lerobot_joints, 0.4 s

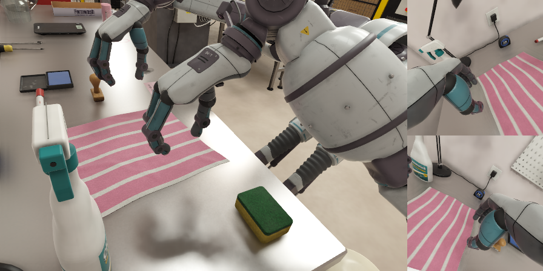R joints 134 41 -81 112 -110 81 -114, 746 -38 128, -1 9 -100, 99 15 0, 55, tips 21 20 153, 29 95 155, 6 96 154. L joints 105 53 -42 120 60 -102 60, 718 242 132, 2 -9 -100, -99 -15 -1, 55, tips 22 -20 153, 29 -95 155, 6 -95 155. Torso joints 285. Camera 880 581 404, -43 -69 -58, -88 46 11
{"right_j1.pos": 134.4, "right_j2.pos": 41.0, "right_j3.pos": -80.6, "right_j4.pos": 112.3, "right_j5.pos": -109.6, "right_j6.pos": 80.7, "right_j7.pos": -114.3, "right_grip.pos": 46, "right_thumb_x.pos": 21.4, "right_thumb_y.pos": 20.3, "right_thumb_z.pos": 153.2, "right_index_x.pos": 29.5, "right_index_y.pos": 95.5, "right_index_z.pos": 154.9, "right_middle_x.pos": 6.1, "right_middle_y.pos": 95.6, "right_middle_z.pos": 154.5, "left_j1.pos": 105.2, "left_j2.pos": 52.8, "left_j3.pos": -42.0, "left_j4.pos": 119.8, "left_j5.pos": 60.0, "left_j6.pos": -102.1, "left_j7.pos": 59.6, "left_grip.pos": 46, "left_thumb_x.pos": 21.8, "left_thumb_y.pos": -20.3, "left_thumb_z.pos": 153.1, "left_index_x.pos": 29.5, "left_index_y.pos": -95.1, "left_index_z.pos": 154.7, "left_middle_x.pos": 6.2, "left_middle_y.pos": -95.3, "left_middle_z.pos": 154.7, "t1.pos": 285.2}

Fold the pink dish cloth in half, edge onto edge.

{"right_j1.pos": 133.7, "right_j2.pos": 40.1, "right_j3.pos": -80.6, "right_j4.pos": 110.4, "right_j5.pos": -109.7, "right_j6.pos": 79.4, "right_j7.pos": -115.6, "right_grip.pos": 38, "right_thumb_x.pos": 21.4, "right_thumb_y.pos": 25.5, "right_thumb_z.pos": 153.2, "right_index_x.pos": 29.5, "right_index_y.pos": 89.0, "right_index_z.pos": 154.8, "right_middle_x.pos": 6.0, "right_middle_y.pos": 91.1, "right_middle_z.pos": 154.5, "left_j1.pos": 104.6, "left_j2.pos": 51.9, "left_j3.pos": -42.5, "left_j4.pos": 120.2, "left_j5.pos": 58.9, "left_j6.pos": -102.2, "left_j7.pos": 61.2, "left_grip.pos": 37, "left_thumb_x.pos": 21.8, "left_thumb_y.pos": -26.8, "left_thumb_z.pos": 152.6, "left_index_x.pos": 29.4, "left_index_y.pos": -88.6, "left_index_z.pos": 154.2, "left_middle_x.pos": 6.2, "left_middle_y.pos": -89.9, "left_middle_z.pos": 154.2, "t1.pos": 285.2}
